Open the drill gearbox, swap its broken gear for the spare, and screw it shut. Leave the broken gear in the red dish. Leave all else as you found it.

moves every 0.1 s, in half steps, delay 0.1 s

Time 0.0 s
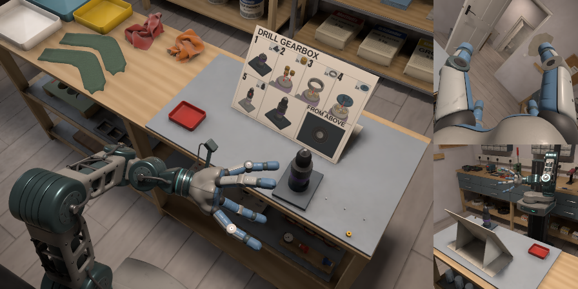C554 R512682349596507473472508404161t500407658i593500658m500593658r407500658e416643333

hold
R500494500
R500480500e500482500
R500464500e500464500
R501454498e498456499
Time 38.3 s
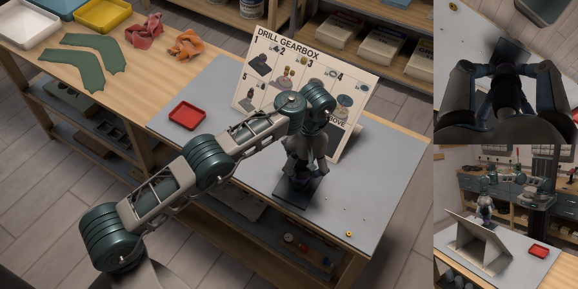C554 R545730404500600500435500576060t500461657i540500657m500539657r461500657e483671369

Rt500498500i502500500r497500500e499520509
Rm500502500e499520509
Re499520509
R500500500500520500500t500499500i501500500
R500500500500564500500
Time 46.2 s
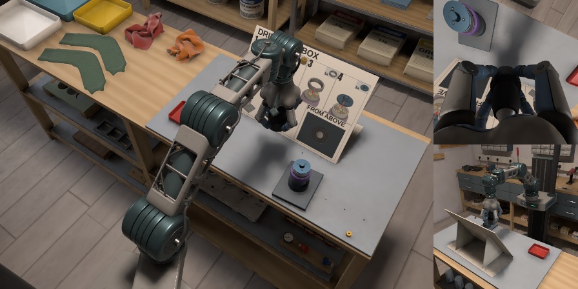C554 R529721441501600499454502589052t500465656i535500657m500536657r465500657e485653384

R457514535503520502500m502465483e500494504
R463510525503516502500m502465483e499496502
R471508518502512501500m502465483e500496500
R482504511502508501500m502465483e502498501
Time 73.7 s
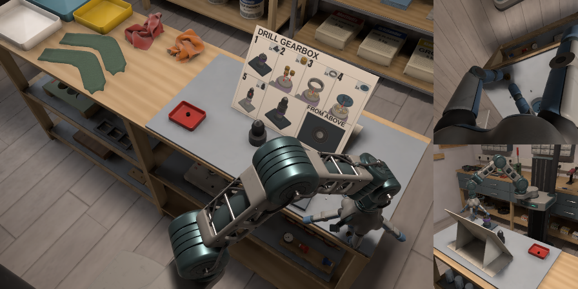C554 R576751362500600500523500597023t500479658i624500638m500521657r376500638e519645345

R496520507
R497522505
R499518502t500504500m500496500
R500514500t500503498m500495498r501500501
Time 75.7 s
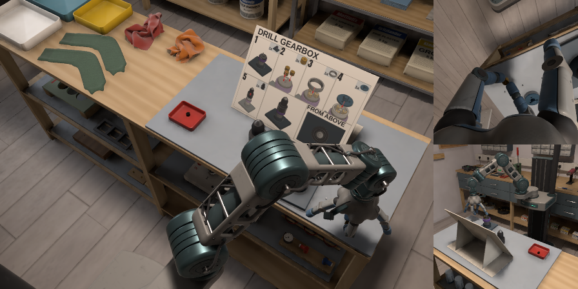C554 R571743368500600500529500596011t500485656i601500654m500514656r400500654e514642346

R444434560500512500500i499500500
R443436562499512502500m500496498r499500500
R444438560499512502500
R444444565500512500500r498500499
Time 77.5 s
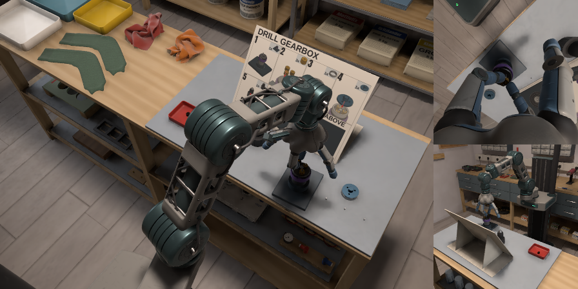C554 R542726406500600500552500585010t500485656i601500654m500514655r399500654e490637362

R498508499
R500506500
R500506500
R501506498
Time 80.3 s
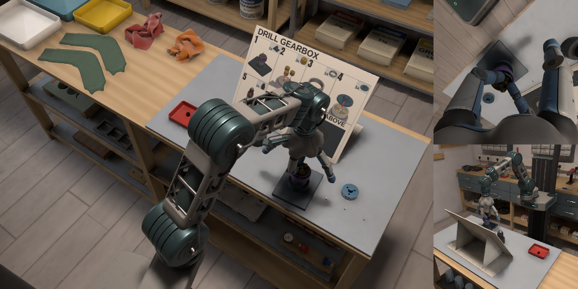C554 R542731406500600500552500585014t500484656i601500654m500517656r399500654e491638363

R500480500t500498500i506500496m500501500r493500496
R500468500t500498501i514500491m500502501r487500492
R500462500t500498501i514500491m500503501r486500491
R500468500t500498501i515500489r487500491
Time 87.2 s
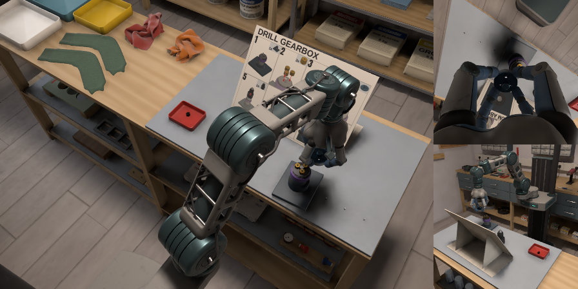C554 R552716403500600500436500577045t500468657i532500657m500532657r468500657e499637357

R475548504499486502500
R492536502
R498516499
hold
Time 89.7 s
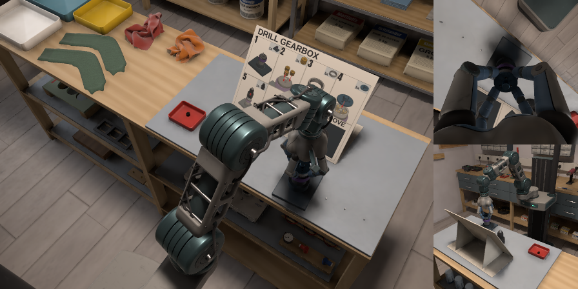C554 R545731404500600500428500569046t500467656i532500657m500532657r468500657e497637359

hold
Rt500503499i493500498m500494498r507500498
Rt500501499i498500499m500498499r502500499
Rt500499500i501500500m500501500r499500500
Rt500497500i503500500m500503500r497500500
Rt500494500i506500500m500506500r494500500
Rt500489500i512500500m500512500r488500500
Rt500491501i510500501m500510501r490500501
hold
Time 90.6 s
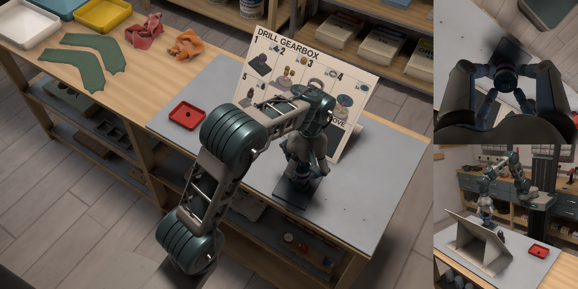C554 R545732404500600500428500569063t500459657i541500657m500541657r459500657e497637359

hold
hold
R500496500
R500484500
R499468502500498500500t500499500i501500500m500501500r499500500
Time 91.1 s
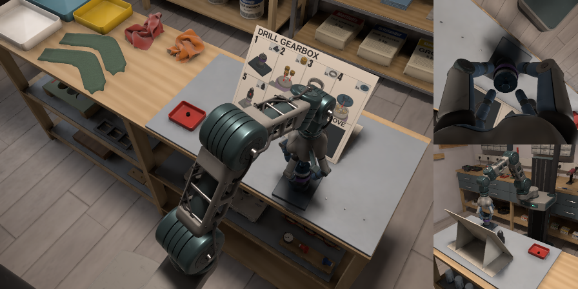C554 R545731404500600500428500569070t500455657i544500658m500544658r455500658e497637359

R497450505500488500500
R491440516500476500500t500498500i502500500m500502500r498500500
R479452536500466500500
R466474559500460500500t500498500i503500500m500503500r498500500
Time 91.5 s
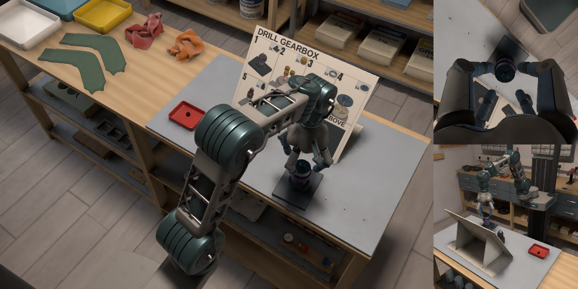C554 R544722406500600500422500563072t500454657i545500658m500545658r454500658e495635357

R454498575497460501500i502500500m500502500
R449512584499462502500t500498500i502500500m500502500r498500500
R448520586500462500500t500498500m500502500r498500500
R448520586500462500500t500497500i502500500m500502500r497500500
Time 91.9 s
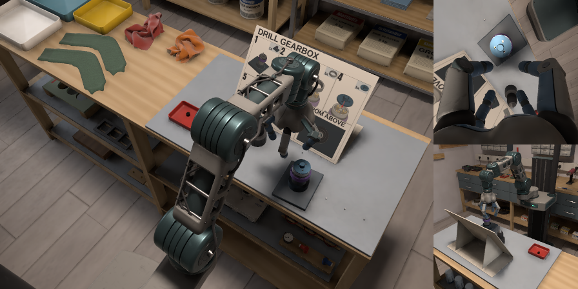C554 R535720420500600499407500537077t500452657i548500658m500548658r453500658e493638365

R447518587502462501500t500498500i502500500m500502500
R448518586503464499500t500498500i503500500m500502500r497500500
R450518582503464499500m500502500r498500500
R455518573503468499500m500502500
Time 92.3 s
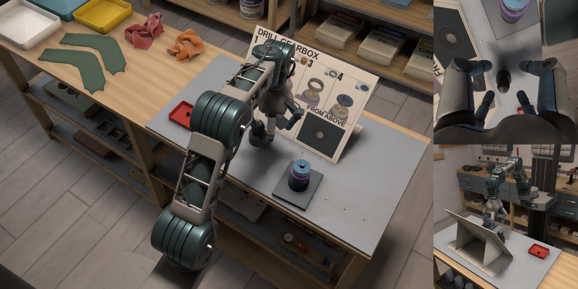C554 R524724439500600499400500510081t500450657i550500658m500550658r450500658e490645377

R469520549500476500500t500499500
R487520522500484500500
R496512507
hold
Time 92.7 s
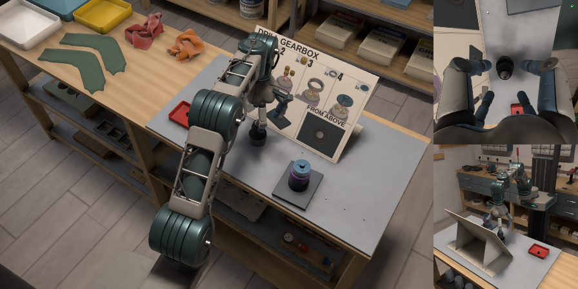C554 R517728450500600499400500491084t500449657i551500658m500551657r449500658e488652385

hold
hold
R500516500t500501500m500499500
R500534500t500501500i499500500r501500500
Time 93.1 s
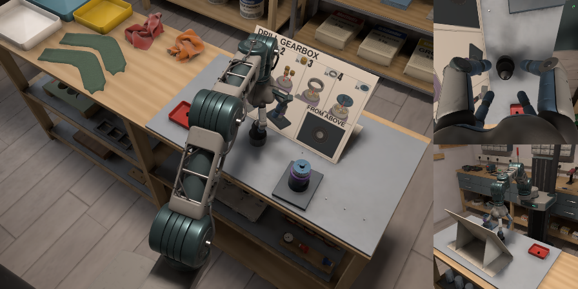C554 R517729450500600500400500490084t500449657i551500658m500551657r449500658e488652385

R500562500t500505500i492500499m500492499r508500499
R502582501i495500500m500496500r505500500
R500584500t500507499i489500498m500489498r511500498
R501572498t500501500i500500501m500500501r500500501
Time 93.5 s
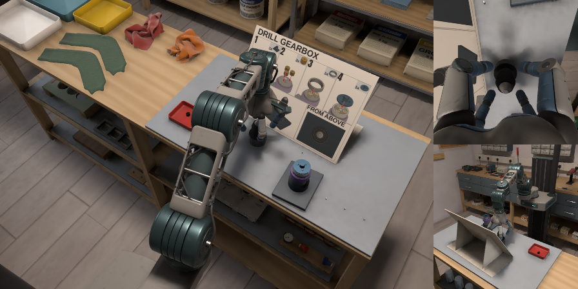C554 R517743451500600499400500490074t500453657i546500657m500546657r454500657e489655387

R501554498t500500501i501500500m500501500r499500500
R500536500t500499501i503500501m500503501
R500518500
hold
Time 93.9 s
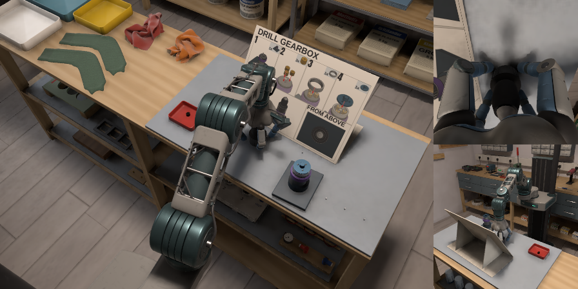C554 R517754451500600499400500490073t500454658i545500657m500545657r455500657e491660390

hold
Rt500507500i494500500m500494500r505500500
Rt500513500i488500500m500488500r511500501
Rm500488500r511500501
Ri495500500m500495500r505500500
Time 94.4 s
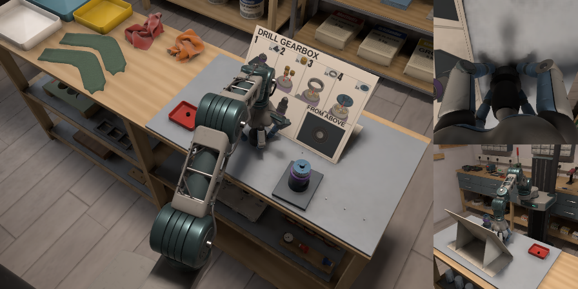C554 R517754451500600500400500490061t500461658i540500658m500541658r459500657e491660390

Rt500505498i496500498m500496498r504500498
Rt500511496i486500495m500486495r514500495
Rt500515494i479500492m500478492r521500492
Rt500516494i478500492m500477492r522500492
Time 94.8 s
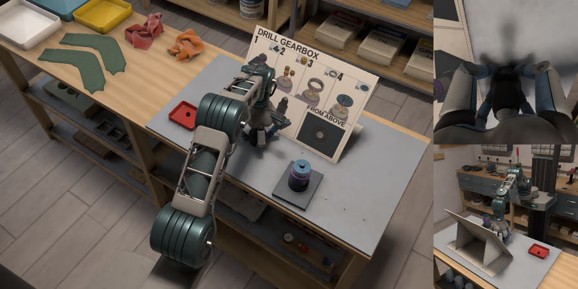C554 R517754450500600500400500490054t500465658i536500657m500537657r463500657e491660390

Rt500517494i477500491m500476491r523500491
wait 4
R500496500
hold
hold
hold
R500482500500498500500
R502462497500496500500
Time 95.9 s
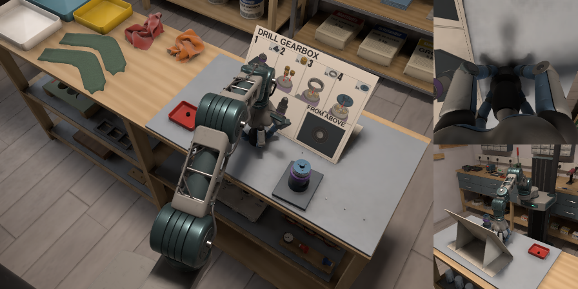C554 R517754451500600499400500490053t500465658i535500657m500536657r464500657e491660390

R509434484500490500500
R519416467500484500500
R530414448500482500500
R538422434500480500500e505446443
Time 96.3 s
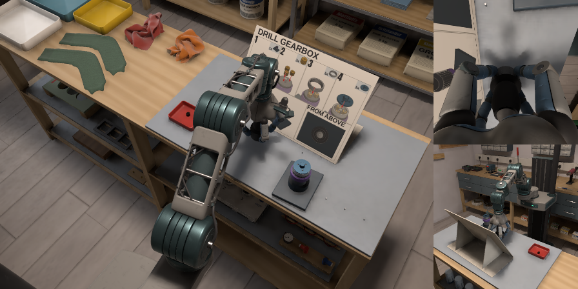C554 R519741447500600500401500483053t500465658i535500657m500536657r464500657e491653385

R542428427500480500500
R543432426499480502500
R548436421499480502500
R552442419499482502500
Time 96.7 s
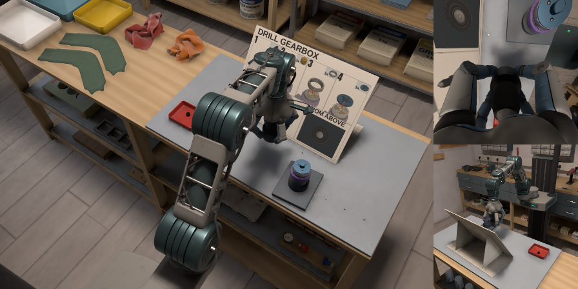C554 R527726432500600500405501469053t500465658i535500657m500536657r464500657e492642372

R552452414497482501500
R553464413498480499500
R550488418500478500500
R544510428500478500500
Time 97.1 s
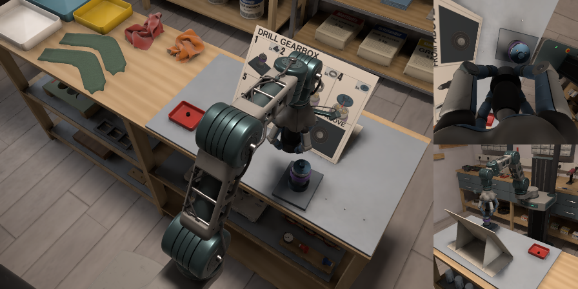C554 R539716414500600500411500455052t500465658i535500657m500536657r464500657e496636358

R526528455497484501500
R509532484
R500520500498498499500
R500506500
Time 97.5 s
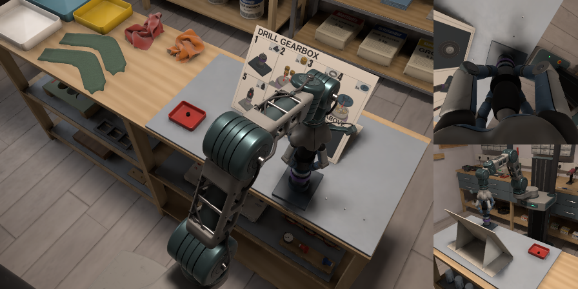C554 R545720404500600500416500445052t500465658i535500657m500536657r464500657e499635352

hold
hold
hold
R500502500
R500508500
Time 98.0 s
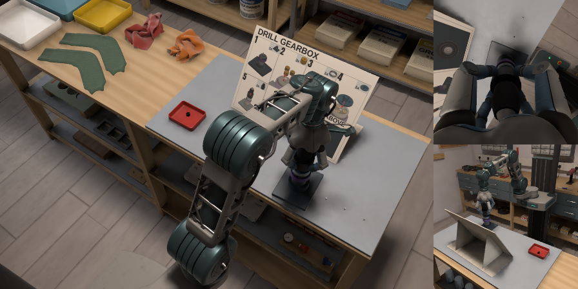C554 R545722404500600499417500445052t500465658i535500657m500536657r464500657e499635353

R500510500
R501510498
R499508497
R498508499
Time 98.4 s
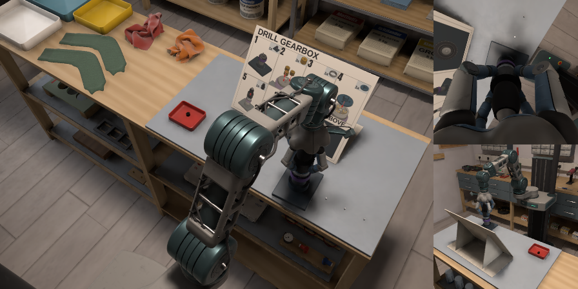C554 R545724404500600499417500445052t500465658i535500657m500536657r464500657e499635353

R500510500
R500510500
R500508500
R500508500
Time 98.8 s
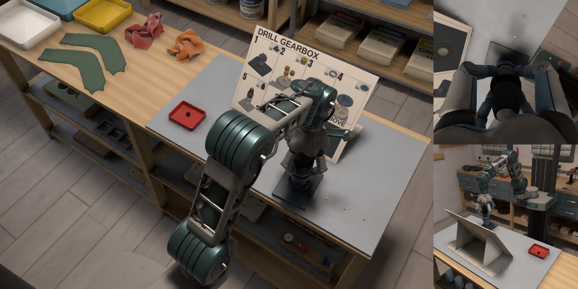C554 R545726404500600499417500445052t500465658i535500657m500536657r464500657e500636354

R500510500
R500510500
R498508499
R498506499
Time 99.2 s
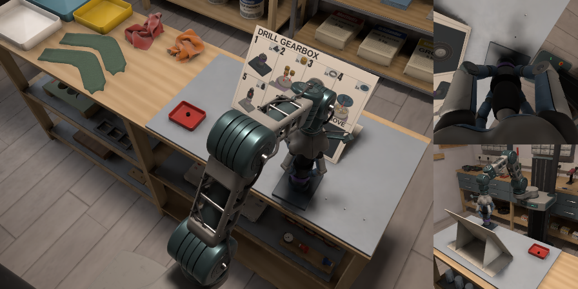C554 R545729404500600499417500445052t500465658i535500657m500536657r464500657e501636354

R500506500
R500504500
hold
hold
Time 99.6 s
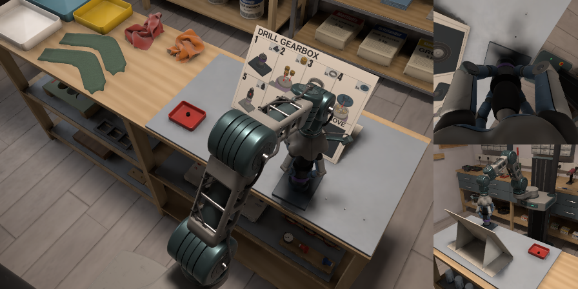C554 R545730404500600500417500445052t500465658i535500657m500536657r464500657e501636355

R498500499500546500500
R498500499500592500500
R498500499500612500500
R498500499500612500500
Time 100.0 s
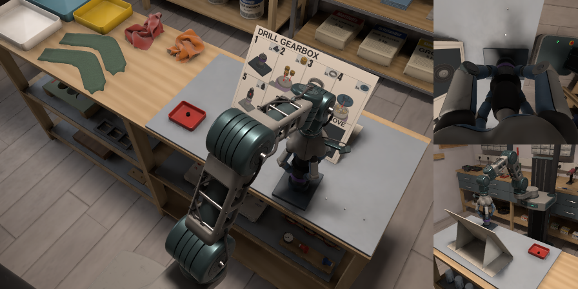C554 R545730404500600500401500485052t500465658i535500657m500536657r464500657e500636355

R498500499500612500500
R498500499500612500500e485500514
R498500499500612500500
R500500500498612499500
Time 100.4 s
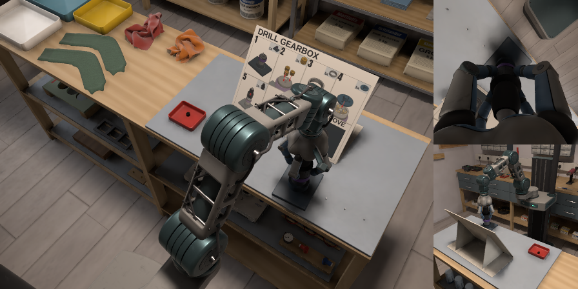C554 R545730404500600500423500564052t500465658i535500657m500536657r464500657e498636358

R500500500498612499500
R500500500500614500500
R499500502500614500500
R499500502500612500500
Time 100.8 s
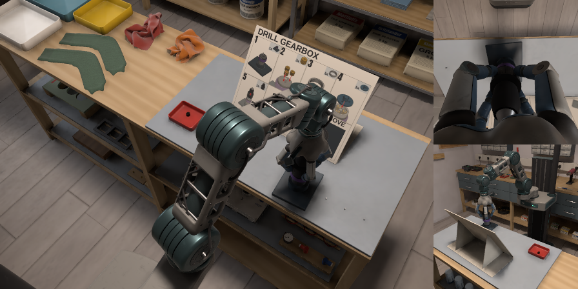C554 R545730404500600500486500599052t500465658i535500657m500536657r464500657e496637360

R499500502500612500500
R500500500500612500500
R500500500498612499500
R500500500498612499500
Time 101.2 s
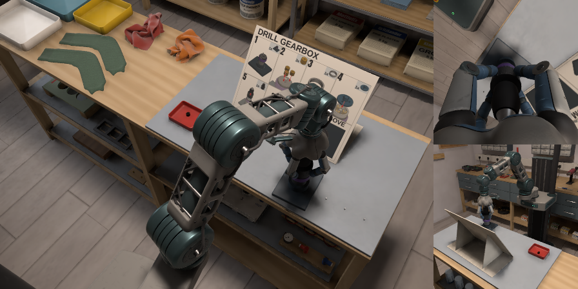C554 R545730404500600500572500569052t500465658i535500657m500536657r464500657e494638361

R500500500500612500500
R500500500500612500500
R500500500500612500500
R500500500500612500500
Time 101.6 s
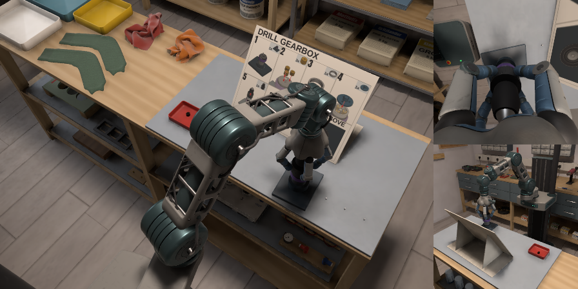C554 R545730404500600500600500492052t500465658i535500657m500536657r464500657e492638363

R500500500500612500500
R500500500500612500500
R500500500500612500500
R500500500500612500500
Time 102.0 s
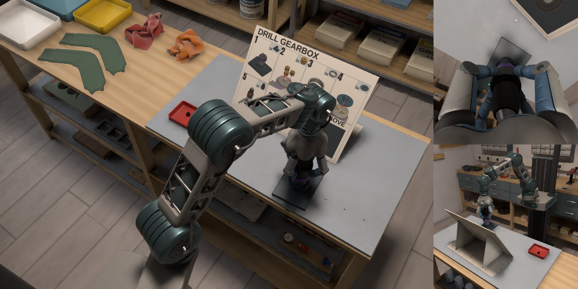C554 R545731404500600500569500427052t500465658i535500657m500536657r464500657e491639364

R500500500500612500500
R500500500500612500500
R500500500500612500500
R500502500500608500500t500512496i483500494m500482493r517500494
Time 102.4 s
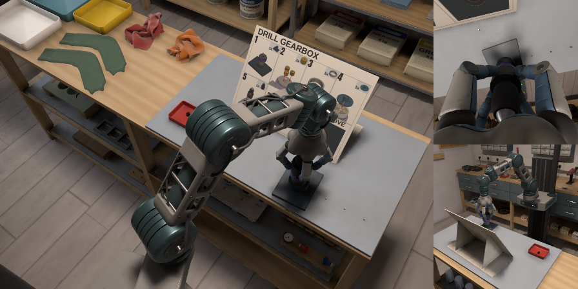C554 R545731404500600500481500402052t500465658i535500657m500536657r464500657e490640365

R500502500500588500500t500504499i494500498m500494498r506500498
R500500500500560500500t500499500i501500500m500501500r499500500
R500502500500530500500t500497500i503500500m500503500r497500500
R500502500500510500500t500495500i505500500m500505500r495500500
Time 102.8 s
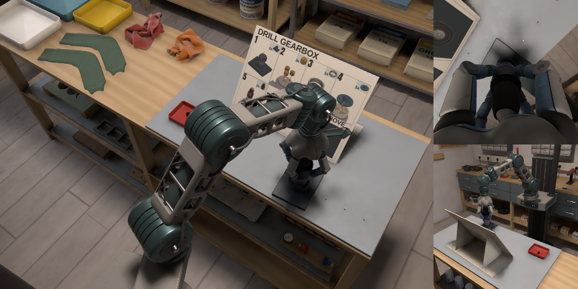C554 R545731404500600500431500427056t500463658i537500657m500538657r462500657e489641365

Rt500493500i507500500m500507500r493500500
Rt500495500i505500500m500504500r496500500
Ri502500500
R500498500500488500500
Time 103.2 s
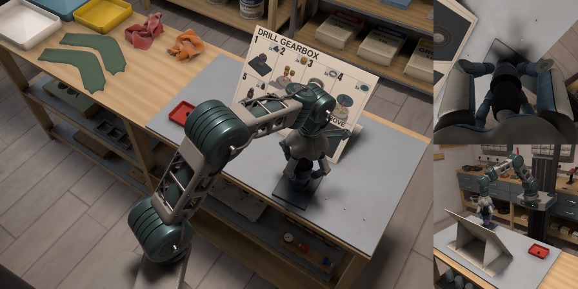C554 R545731404500600500430500429068t500457658i543500657m500544658r457500657e489641365

R500500500500446500500e497502501
R498500499500406500500
R498500499500386500500
R500500500500382500500
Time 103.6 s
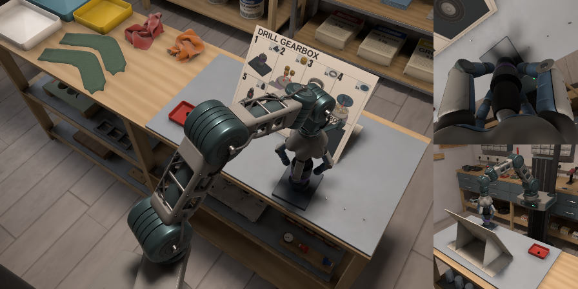C554 R545731404500600500471500404068t500456658i543500657m500544658r457500657e489641365

R503500499500384500500
R500500500500384500500
R500500500500384500500
R500498500500384500500
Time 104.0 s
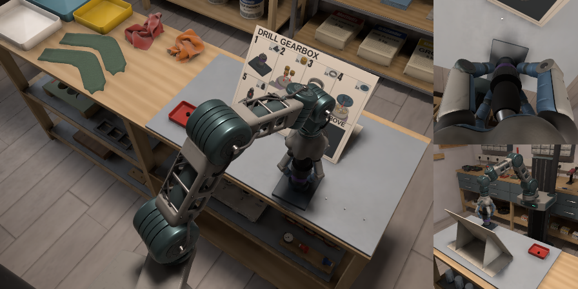C554 R545731404501600500555500416068t500456658i543500657m500544658r457500657e490640364

R500500500499382502500
R500500500499382502500
R500500500499384502500
R500500500500384500500
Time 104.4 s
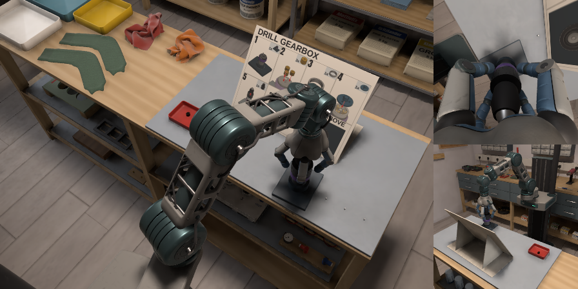C554 R545731404500600500599500489068t500456658i543500657m500544658r457500657e492639363

R500500500502384501500e505498496
R500500500502384501500
R500500500500384500500
R501500498500384500500
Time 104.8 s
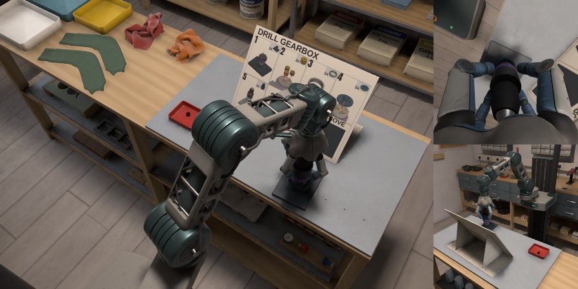C554 R545731404500600501573500569068t500456658i543500657m500544658r457500657e493638362

R501500498500384500500
R500500500500382500500
R499498502500382500500
R500498500500390500500t500506500i493500500m500493500r507500500
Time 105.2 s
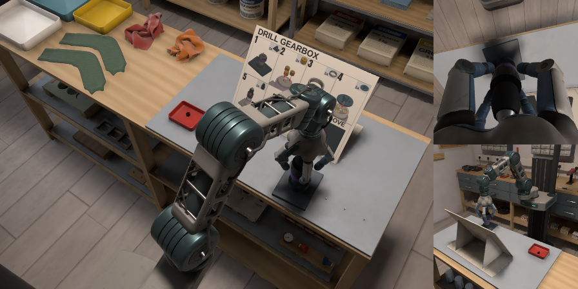C554 R545731404500600500504500600068t500456658i543500657m500544658r457500657e495637360

R498500499500414500500i490500500m500489500r510500500
R500500500500440500500t500506500i495500500m500495500r505500500
R500500500500470500500t500506500i495500500m500495500r501500500
Rt500506498i491500497m500491497r510500497
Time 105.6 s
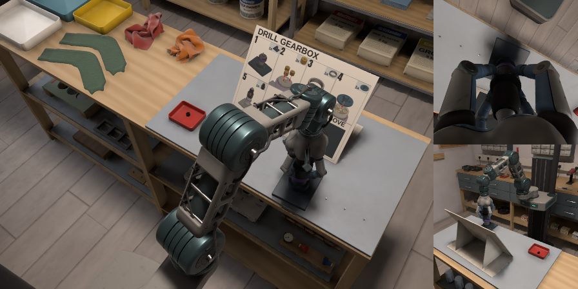C554 R545731404500600500440500580057t500462658i538500658m500538658r462500658e497637358

Rt500514494i477500491m500477491r524500491
Rt500522490i467500484m500466484r535500484
R500500500500512500500t500520492i469500486m500469486r532500486
R500498500498554499500t500521491i468500484m500467484r533500484
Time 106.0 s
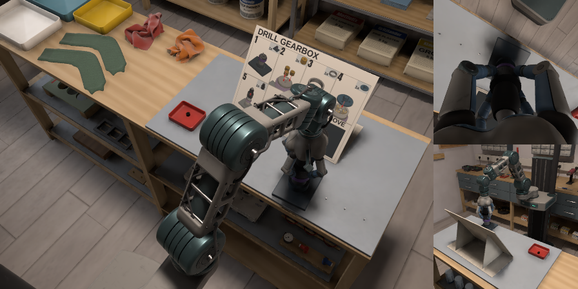C554 R545731404500600500440500580053t500464657i535500657m500536657r464500657e497637358

R500498500498594499500t500522491i467500484m500466483r534500483
R500500500500614500500r535500483
R500498500500618500500i466500483m500465483
R500498500500616500500
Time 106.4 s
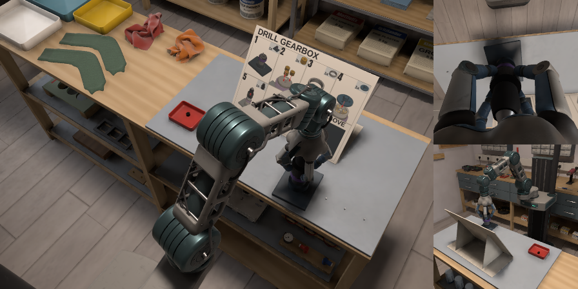C554 R545731404500600500505500600053t500464657i535500657m500535657r464500657e496637360

R500498500500616500500
R500498500500618500500
R500498500499618502500
R500498500500616500500
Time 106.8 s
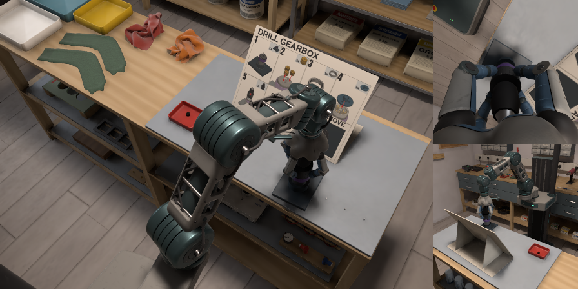C554 R545731404500600500580500560053t500464657i535500657m500535657r464500657e494638361

R500498500500616500500e487508511
R498498499500616500500
R498498499500616500500
R498498499500616500500
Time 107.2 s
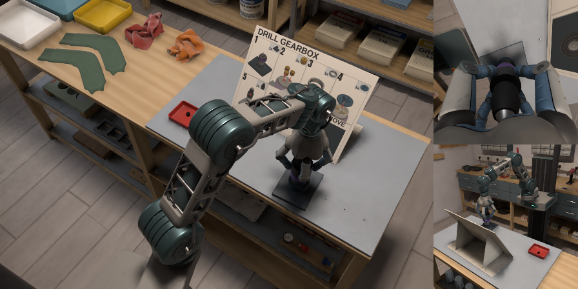C554 R545731404500600500597500478053t500464657i535500657m500535657r464500657e492639363

R500498500500618500500
R500498500500618500500
R498498499500616500500
R498498499500616500500
